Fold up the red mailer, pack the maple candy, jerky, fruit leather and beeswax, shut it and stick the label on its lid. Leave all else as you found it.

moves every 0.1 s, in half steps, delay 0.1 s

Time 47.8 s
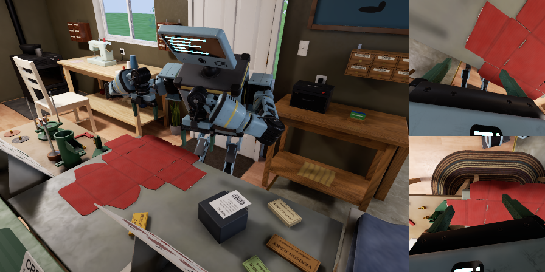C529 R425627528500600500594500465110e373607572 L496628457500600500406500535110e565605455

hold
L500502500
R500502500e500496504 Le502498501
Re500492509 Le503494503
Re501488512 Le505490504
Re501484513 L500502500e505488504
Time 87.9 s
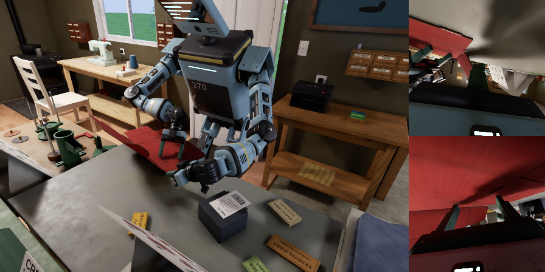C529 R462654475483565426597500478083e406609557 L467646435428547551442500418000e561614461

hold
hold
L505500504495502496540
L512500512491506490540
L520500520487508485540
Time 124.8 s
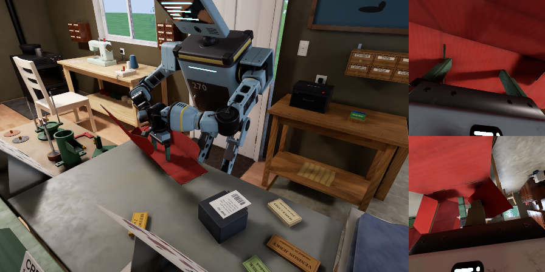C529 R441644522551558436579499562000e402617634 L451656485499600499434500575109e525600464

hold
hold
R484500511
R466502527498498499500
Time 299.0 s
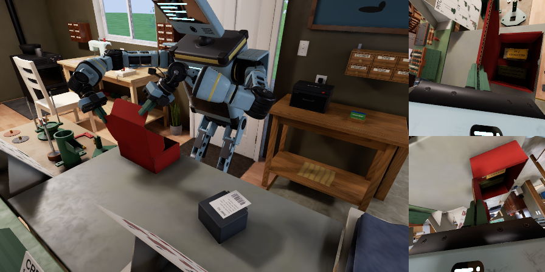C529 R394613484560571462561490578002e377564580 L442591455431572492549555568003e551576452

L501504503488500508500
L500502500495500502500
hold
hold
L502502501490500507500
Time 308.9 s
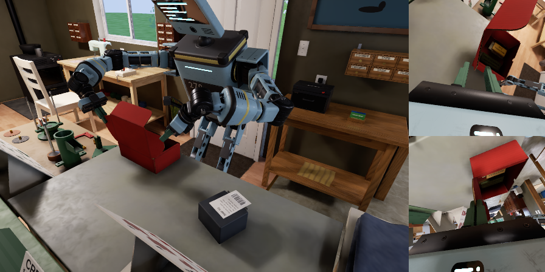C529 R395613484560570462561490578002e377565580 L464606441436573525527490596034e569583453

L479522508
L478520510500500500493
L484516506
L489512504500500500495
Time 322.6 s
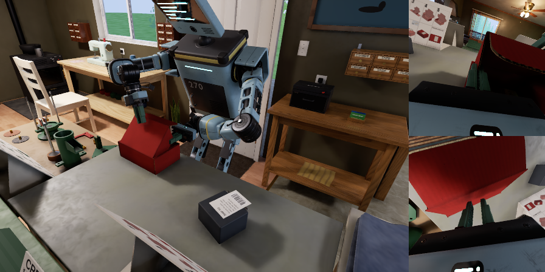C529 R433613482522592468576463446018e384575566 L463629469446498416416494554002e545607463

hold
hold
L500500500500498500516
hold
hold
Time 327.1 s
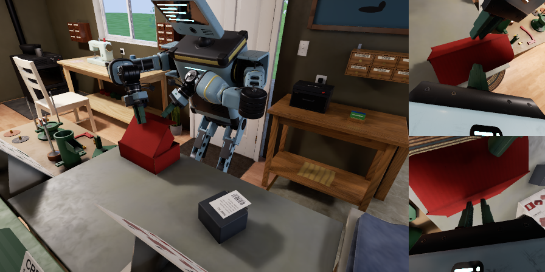C529 R433613482521592467576463446018e383574566 L454610494433570475465500594000e546576453

R505506504 L498522499e501506503
L498520499
R504504502 L497524497
R504506502 L499530497
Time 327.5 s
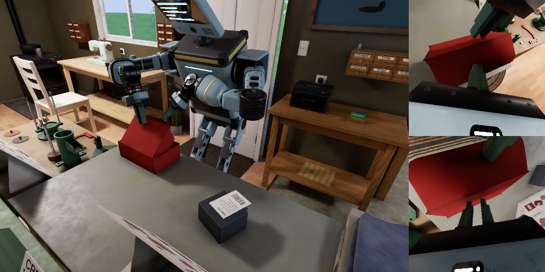C529 R434614482521592467576463446018e383574566 L454614493433570475465500594000e546578453

R502506501 L499532497
R501506503 L501534498
R502506505 L503536497
R504506506 L504536495
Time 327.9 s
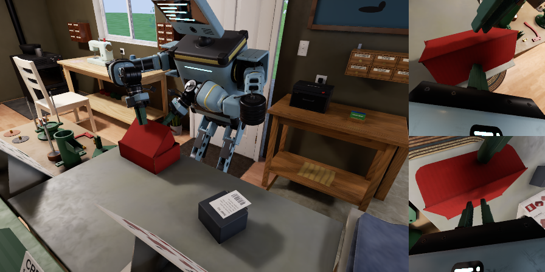C529 R435615483521592467576463446018e383575567 L454621493433570475466500594000e547583454

R504508506 L505532494
R504510506 L502526495
R504508506 L500520496
R503506503 L499514497e500500500
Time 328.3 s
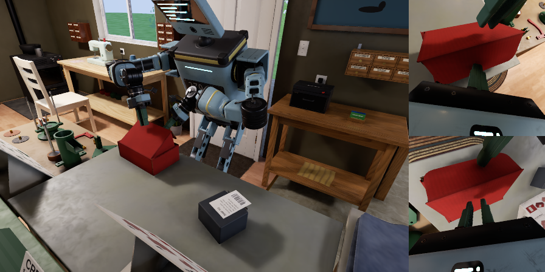C529 R436617485522592467576463446018e383576567 L455627492433570475465500594000e549587454

R501504503
R500502500
hold
L498502499
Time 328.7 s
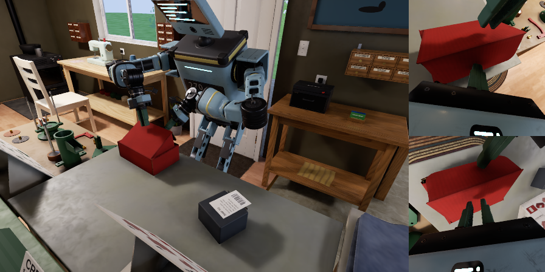C529 R436618485521592467576463446018e383577568 L454628492433570475466500594000e549587454

hold
R499500497
R493504486503500499500
R488510473
R481514459505500498500
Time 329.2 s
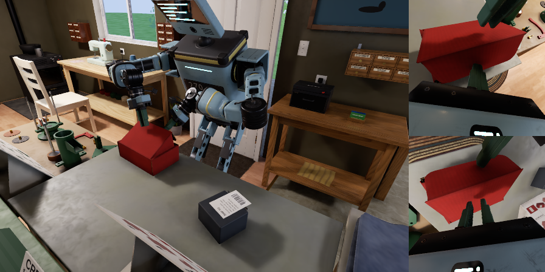C529 R435618484522592468575463445018e383577567 L455629492433570475465500594000e549587454

R476516452507500499500
R475518449507500499500
R475518447507500499500e529496460
R477520448507500499500
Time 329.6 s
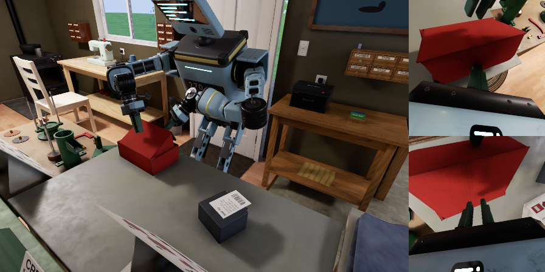C529 R430621474523593473575465444018e388578560 L454629492433570475465500594000e549587454

R479524449506498501500
R484532453506500501500
R486534457507500499500
R490540463
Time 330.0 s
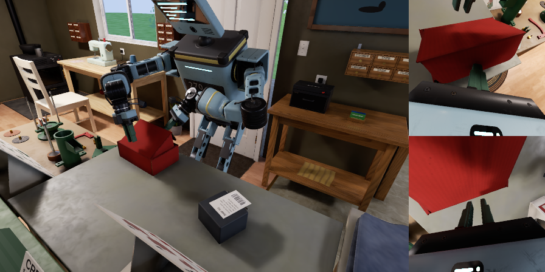C529 R426627463524595478575468442018e396578550 L454629492433570475465500594000e549587454

R492546470503500499500
R496550485502500501500
R503552499
R507538510
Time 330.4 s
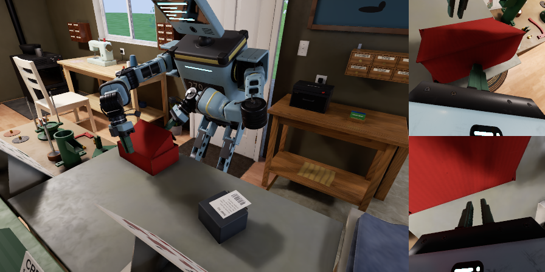C529 R424637457525595482575469442018e404582544 L454629492433570475465500594000e549587454

R509520510
R506508507
hold
R500500500
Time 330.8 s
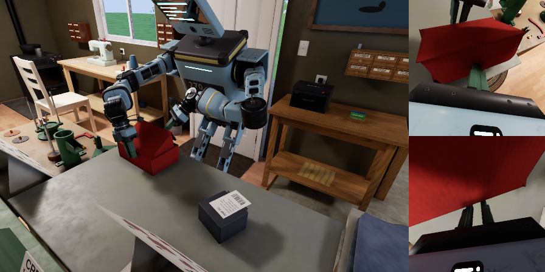C529 R426642458524595481575469442018e403586545 L454629492433570475465500594000e549587454

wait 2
L499498497
L496496494
L494494493
L494496493
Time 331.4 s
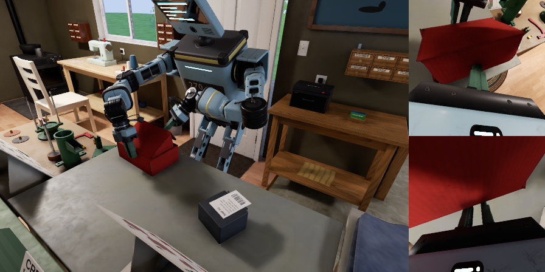C529 R426642458524595481575469442018e403586545 L454628492433570475465500594000e549587454

L495498491
L495500491
L495502491
L497502492
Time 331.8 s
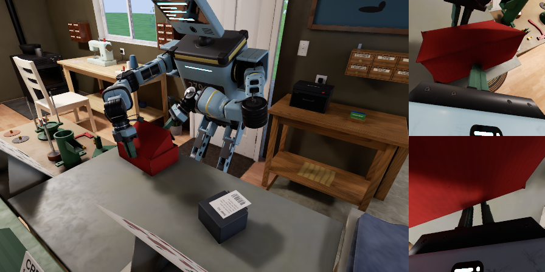C529 R426642458524595481575469442018e403586545 L453627490433570475465500594000e549586454

hold
hold
L499502497
hold
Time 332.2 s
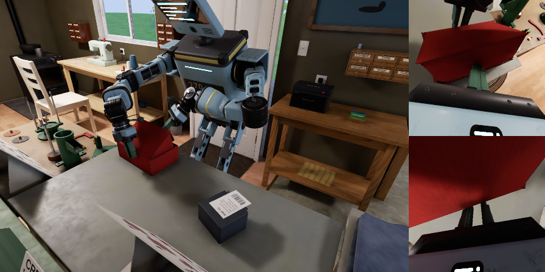C529 R426642458524595481575469442018e403586545 L453627490433570476466500594000e549586454

hold
L496502494
L494502493
L493502492
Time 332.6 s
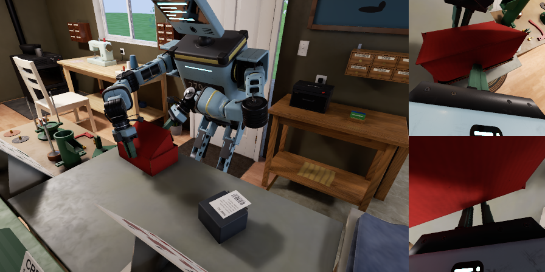C529 R426642458524595481575469442018e403586545 L452627489433570476466500594000e549586454

L494504493
hold
L497502497
hold
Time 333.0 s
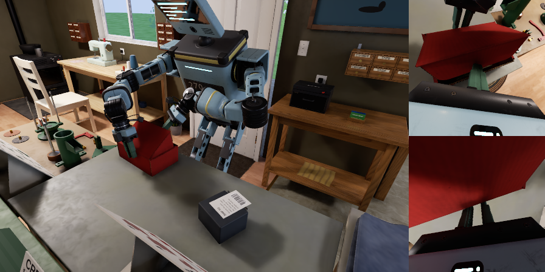C529 R426642458524595481575469442018e403586545 L452627488433570475465500594000e549586454

hold
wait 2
L500506500
L500510500
L501514503
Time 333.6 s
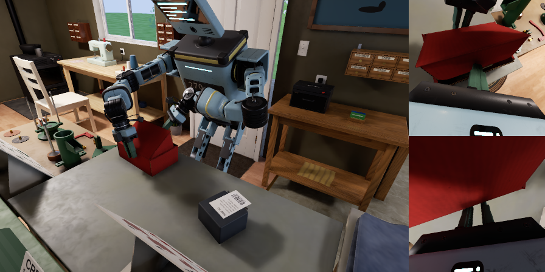C529 R426642458524595481575469442018e403586545 L452628488433570475465500594000e549586454

L501514503
L499516502
L499516502
L499514502
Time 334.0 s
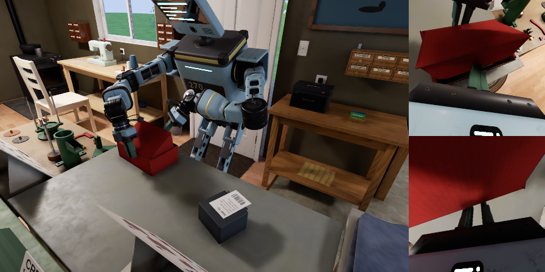C529 R426642458524595481575469442018e403586545 L452630489433570475465500594000e549588455

L499514502
L499514502
L499512502
hold
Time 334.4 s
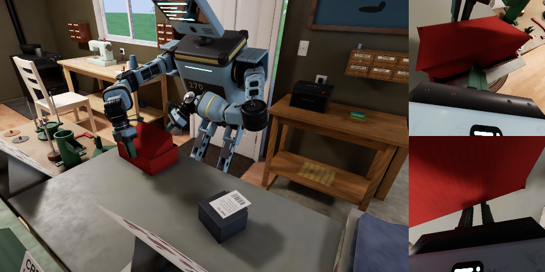C529 R426642458524595481575469442018e403586545 L452633489433570475465500594000e550590455

L498504499
hold
hold
R495486496
R493468492
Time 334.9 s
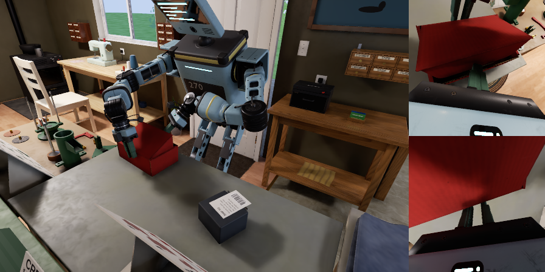C529 R426642458524595481575469442018e403586545 L453633489433570475465500594000e550590455

R493450497e495468496
R499442508
R509448528
R521466547
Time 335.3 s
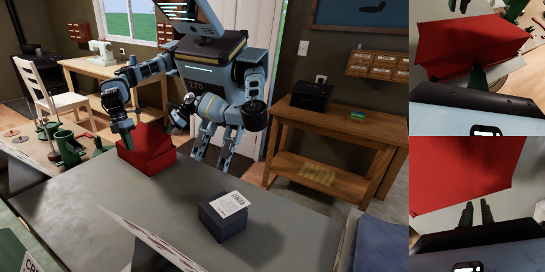C529 R425631459524595481575469442018e402580545 L452633489433570475465500594000e550590455

R524472554
R527472558e461488539
R528474561
R530478561
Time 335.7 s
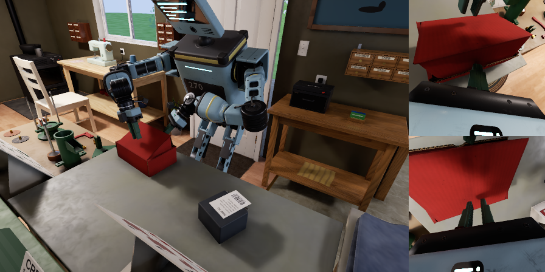C529 R431625471524595481575469442018e393578553 L452634489433570475465500594000e550590455

R531482558
R529492552
R519504535
R510510517
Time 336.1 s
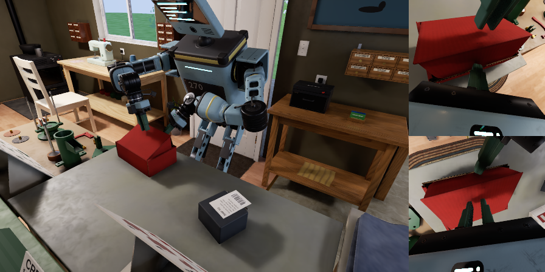C529 R437622483524595481575469442018e387577561 L452634489433570475465500594000e550590455

R504508506
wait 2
L501500503
R504506502 L504498506
L507498508
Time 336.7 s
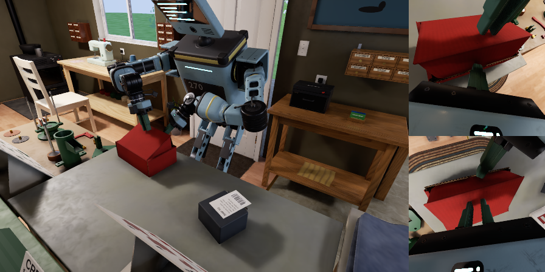C529 R438623484524595481575469442018e387578562 L452634489433570475465500594000e549590455

R504508502 L508496506
R504508502 L508496506
R505510504 L509496504e501492498
R505508504 L509496504
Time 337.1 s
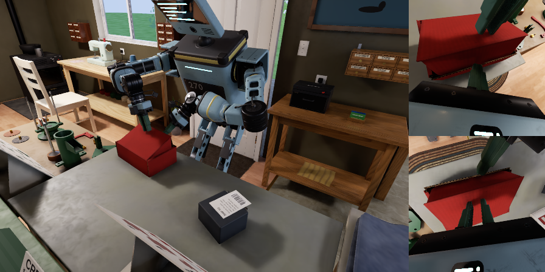C529 R438624485524595481575469442019e387579562 L454633491433570475465500594000e550590455

R503508503 L509494504
R504508502 L509494504
R504512502 L510494502
R503512503 L508494501
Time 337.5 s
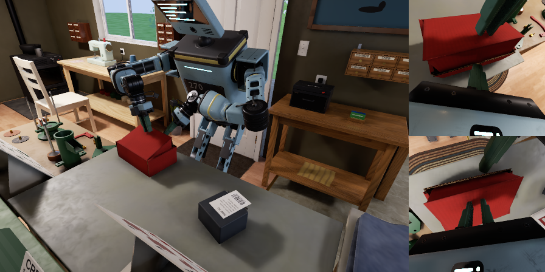C529 R439625485524595481575469442018e387579562 L456632492433570475465500594000e551589455

R504510502 L508494501
R504512502e500498500 L509494500
R504512502 L509492500
R504510502 L507492499
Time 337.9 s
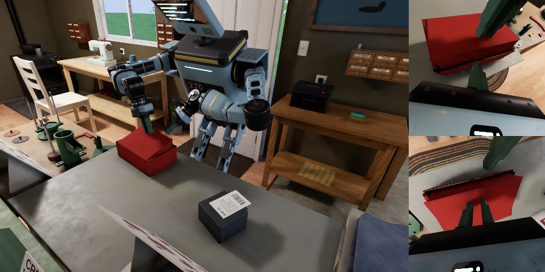C529 R439627486524595481575470442018e387580562 L458630492433570475465500594000e552588454

R504510502 L505492498
R502510501 L505492498
R502510501 L507492499
R502510501 L508492497
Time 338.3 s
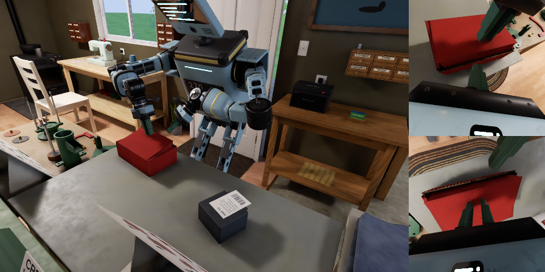C529 R440629486524595481575469442018e387580563 L459629492433570475465500594000e554587454

R503508499 L508490497
R503508499 L507490499
R502508501 L507492499
R502510501 L506494496
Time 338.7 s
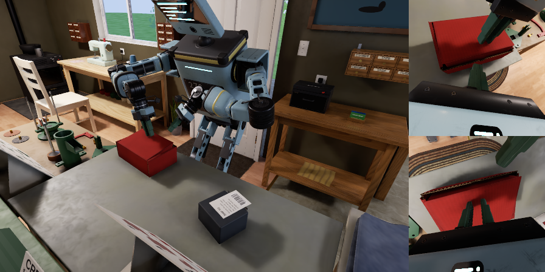C529 R440631486524595481575469442019e387581563 L461626491433570475465500594000e556586454

R502508501 L504496495
hold
hold
hold
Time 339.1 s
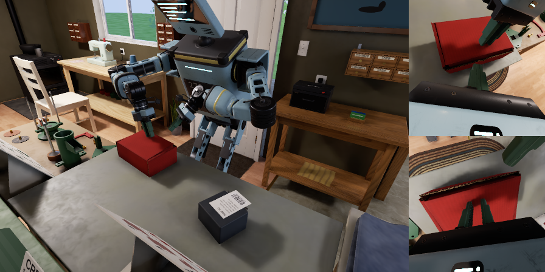C529 R440632486524595481575469442018e387582563 L462626491433570475465500594000e557585453

R500504500
R500506500
R500510500
R500510500
R501510498
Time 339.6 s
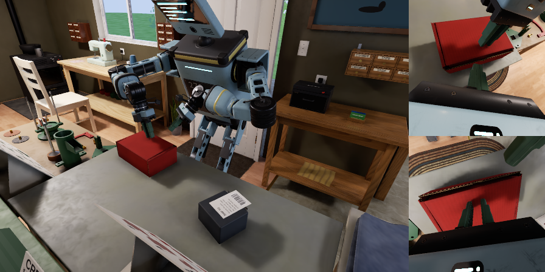C529 R440633486524595481575469442018e387583563 L462626491433570475465500594000e557585453

R501508498
R501508498
R500510500
R500510500
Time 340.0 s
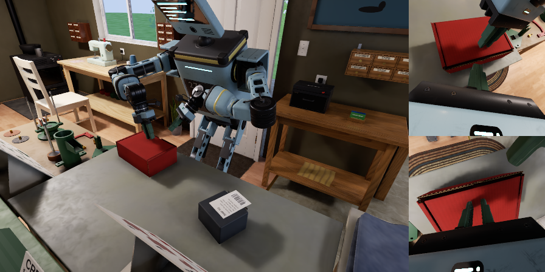C529 R440635486524595481575470442019e387583563 L462626491433570475465500594000e557585453

R500510500
R500508500
R500512500 L500500500
hold
R500500500
hold
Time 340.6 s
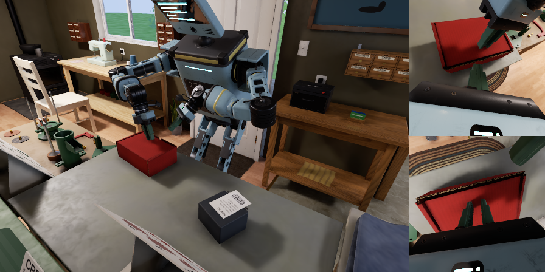C529 R440636486524595481575469442018e387584563 L462626491433570475465500594000e557585453

hold
hold
hold
hold
R500492500 L510498478494502499532
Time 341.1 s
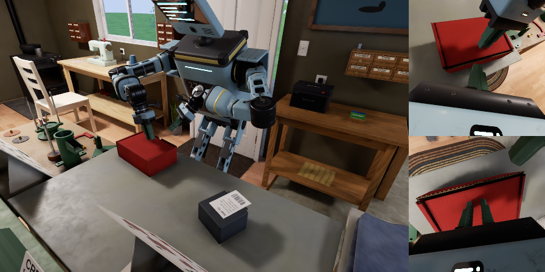C529 R440636486524595481575469442018e387584563 L462626491433570475465500594000e557585453

R499480497 L519496452487504499500
R496468494502500501500 L528494432483506499500
R494466493503500503500 L533494421479506497500
R486472487506502507500 L538496416475506498500e572472506
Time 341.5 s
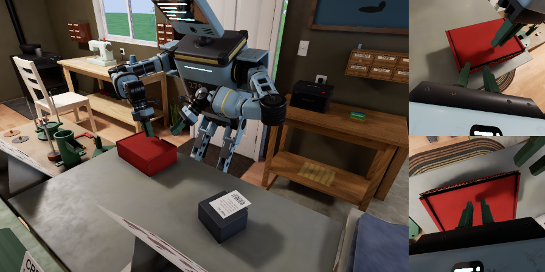C529 R440631486524595482575470442018e387582562 L467625479433568471469510594032e566583453

R478478481507502508500 L539498417473506497500
R476482476509502510500 L544498421471508496500
R475480473510502513500 L549498425469510497500
R475480473510502513500 L552502427467510496500
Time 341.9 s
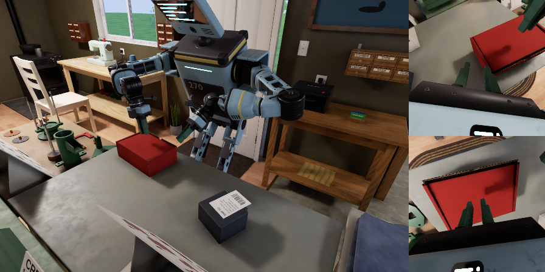C529 R435626481517598487576479439018e389578558 L476624462432562460475531592032e582578455

R476482476509502510500 L557504427467510496500e573488528
R475482478509502510500e523472473 L559506428467510496500
R476482476510502513500 L559504428465508495500
R475478472508502512500 L560504430465508495500
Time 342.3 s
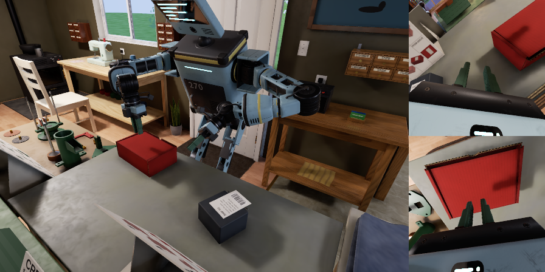C529 R429621476508599494577490437018e394573551 L488624445431553451483554582032e598575462

R478488475510502511500 L563510434467510496500
R480484480507502510500 L568504441466510498500
R488490488504500506500 L574506448467510496500
R494496495 L573508454467510496500
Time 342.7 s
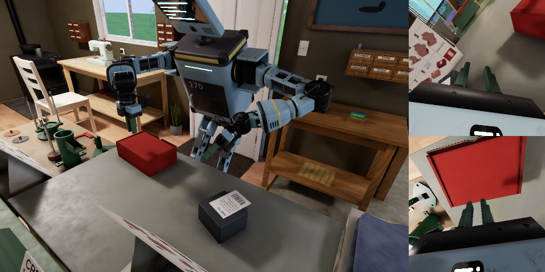C529 R425618471501600500576500435018e401568545 L503626431428541444490574566032e612574471

L571510459469508497500
L566510464470508498500
L563506467473508497500
L560506468475508498500
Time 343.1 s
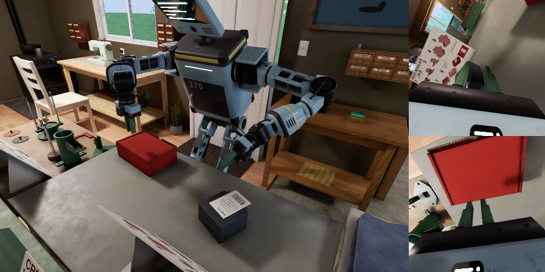C529 R424618471500600501577500436018e402567544 L518628422425529440497588548032e621573479

L557506466475508498500
R500500500 L555510465473508497500
L555516461470508498500
L554526452470508498500
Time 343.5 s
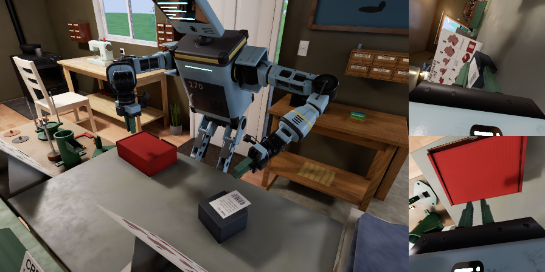C529 R424618471500600500577500436018e402567544 L531630415423519440501596529032e624572483

L550532446470510498500
L543536443471510496500
L527532451477506496500
L505522465487502499500
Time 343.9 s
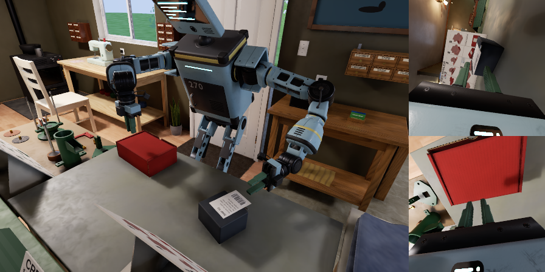C529 R424618471500600500577500436018e402567544 L542637403419508443505600508032e620576479

L494514480
hold
L499500497
hold
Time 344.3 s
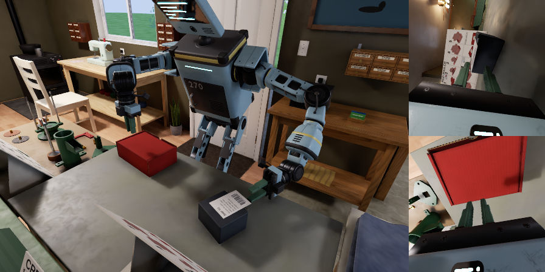C529 R424618471500600500577500436018e402567544 L541639399418506443505600504032e616580475

hold
L492496494500500500493
L483492488501500498500e491496490
L471494481501500498495
L467496476
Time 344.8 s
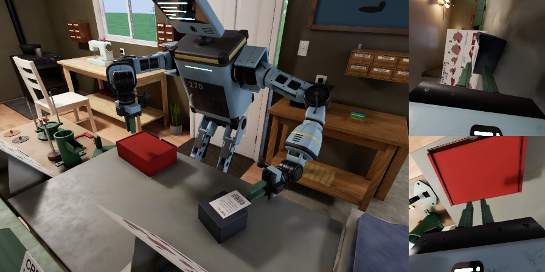C529 R424618471500600501577500436018e402567544 L539639398418507443506600505025e615580474

L471498481
L482500487
L488500492
L493500497
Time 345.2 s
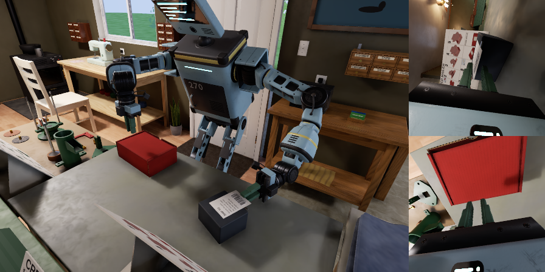C529 R424618471500600501577500436018e402567544 L533638394418507443506600505021e611581471

hold
L500500500
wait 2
L500500500500500500495
hold
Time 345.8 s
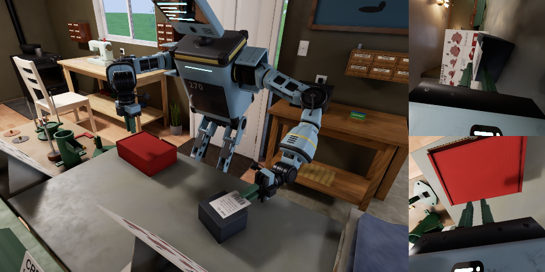C529 R424618471500600501577500436018e402567544 L533638393418507443506600505021e611581471

L500502500500500500495
hold
L500500500500500500497
hold
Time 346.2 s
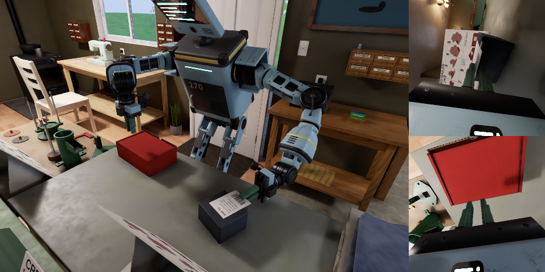C529 R424618471500600501577500436018e402568544 L533638393418507443506600504011e611582471

L500500500500500500497
hold
hold
hold
